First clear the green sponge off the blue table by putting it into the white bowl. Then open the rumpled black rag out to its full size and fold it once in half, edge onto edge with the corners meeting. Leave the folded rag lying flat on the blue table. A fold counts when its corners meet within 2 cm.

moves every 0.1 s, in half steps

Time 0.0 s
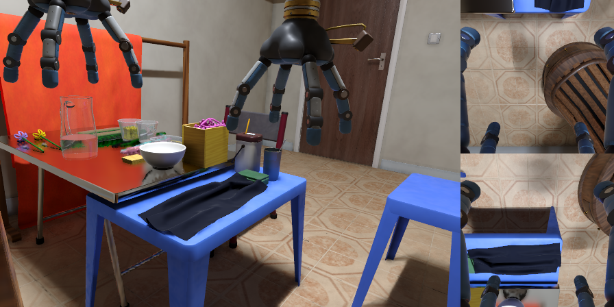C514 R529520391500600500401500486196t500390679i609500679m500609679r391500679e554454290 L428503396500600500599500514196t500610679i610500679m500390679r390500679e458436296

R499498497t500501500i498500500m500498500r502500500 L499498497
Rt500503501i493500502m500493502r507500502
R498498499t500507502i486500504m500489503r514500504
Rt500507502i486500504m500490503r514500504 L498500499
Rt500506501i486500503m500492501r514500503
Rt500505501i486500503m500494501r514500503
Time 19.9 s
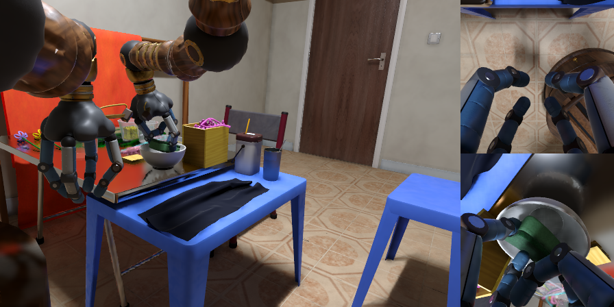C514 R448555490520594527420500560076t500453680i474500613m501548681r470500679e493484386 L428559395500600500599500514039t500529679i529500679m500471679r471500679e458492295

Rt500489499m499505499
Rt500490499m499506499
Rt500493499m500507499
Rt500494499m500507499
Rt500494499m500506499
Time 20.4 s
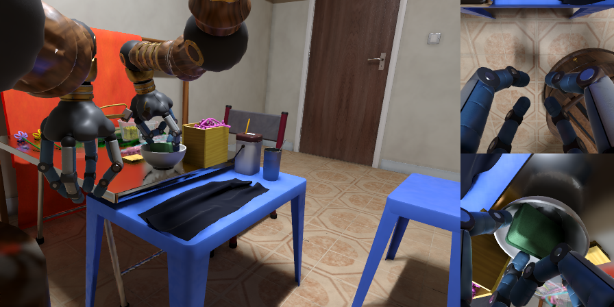C514 R447555490520594527420500560100t500439678i474500613m500559679r470500679e493484386 L428559395500600500599500514039t500529679i529500679m500471679r471500679e458492295

hold
Rm500502500
Rt500500501
Rt500503502
Rt500505502
R499494497t500501500i514500533m500497500r501500500
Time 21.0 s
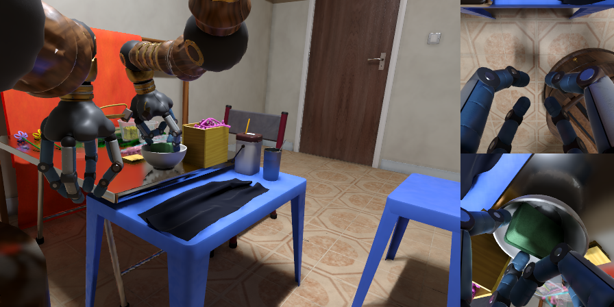C514 R448555490520594527420500560104t500439679i474500613m500562679r470500679e493484386 L428559395500600500599500514039t500529679i529500679m500471679r471500679e458492295

R500476496t500505499i555500565m500492500
R504456491t500510500m500488500 L501498498
R519442478497500501500t500512500m500488500 L504498500500506500500
R540438464t500512500i516500508m500488500e547514490 L509500500500510500500
R564456451495502502500t500513500m500488500 L512500499500514500500
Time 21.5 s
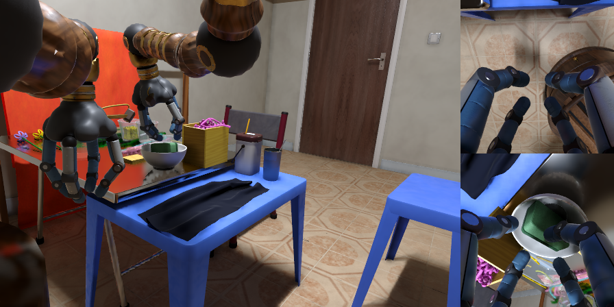C514 R452544486519594527420499560076t500452679i528500678m500548679r471500679e501487384 L429559396500600500599500510039t500529679i529500679m500471679r471500679e457492295

R579480443494502504500t500512500m500488500 L515498501501516498500
R585496439494500504500t500512500m500488500 L514498503501518498500
R588504438492500503500t500502500i499500500m500495500r501500500 L515498501500518500500
R589508441492500503500t500505497i491500496m500492496r509500496 L517500502500518500500
R591508446492500503500t500503500i501500500m500497500r500500499 L522500504500520500500
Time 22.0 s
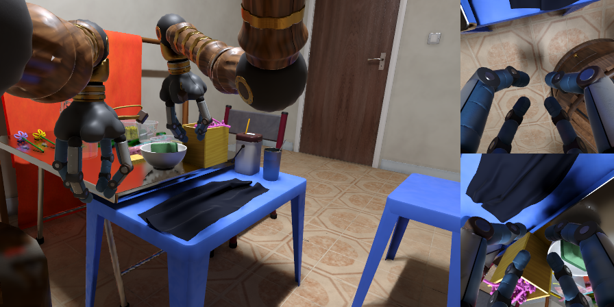C514 R475542470515596522420499560048t500466678i527500678m500534678r473500678e517500368 L434559396500600500600500493039t500529679i529500679m500471679r471500679e456494294

R594514457489502504500i502500501m500497501r498500501 L539500506501522498500
R599520470488502505500t500502501e542512469 L556502507501524498500
R599528493488500505500t500502499i498500499m500497499r502500499 L576504513500528500500
R599530512488500507500t500502500i501500500m500498500r499500500 L590506515502530501500
R592534525488500507500 L599506515503530499500
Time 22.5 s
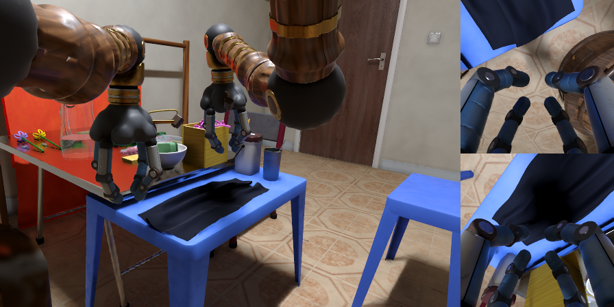C514 R502548465509599513420500560040t500470678i527500678m500530678r473500678e527503360 L452560399499600500595501468039t500529679i529500679m500471679r471500679e457493295

R586534533488500507500 L602506514501530498500
R581536535489502508500 L599508515501528498500
R578540531490502506500 L593512514501526498500
R566546525493500505500 L581520513502524496500
R549550519496500505500 L562528510502518496500e509486522
